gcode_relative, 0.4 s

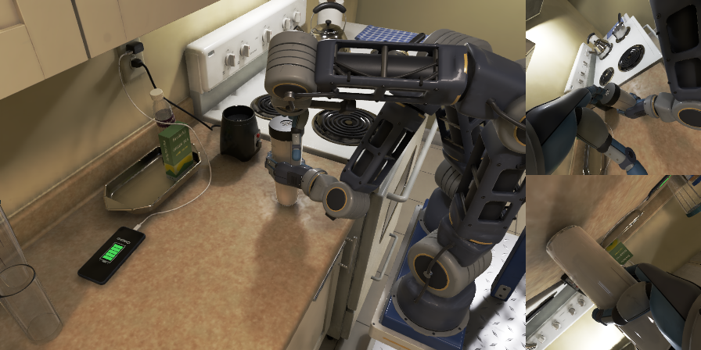R 598 59 105, 51 -85 -12, 86 51 -2, 47, tips 12 8 104, 18 68 105, 3 67 105, -10 71 102. L 517 190 271, 0 0 -100, -43 90 0, 81, tips 12 31 89, 18 -109 90, 3 -109 92, -11 -110 88. Camera 263 760 686, 39 -68 -63, -87 -49 -1

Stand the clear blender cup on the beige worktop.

T1 G91 G1 X0.0 Y-0.3 Z-0.4 A0.0 B-0.4 C0.0 S47.1
T1 M100 (thumb) -1.1 -34.0 6.1
T1 M100 (index) 0.8 21.3 2.6
T1 M100 (middle) -0.1 14.0 3.6
T1 M100 (ring) -0.3 9.9 0.7
T2 G91 G1 X17.8 Y-31.4 Z-0.9 A-0.1 B0.1 C-3.8 S80.6
T2 M100 (thumb) 0.1 -9.4 7.9
T2 M100 (index) 0.1 8.1 6.1
T2 M100 (middle) 0.0 8.5 6.2
T2 M100 (ring) -0.1 9.8 8.0
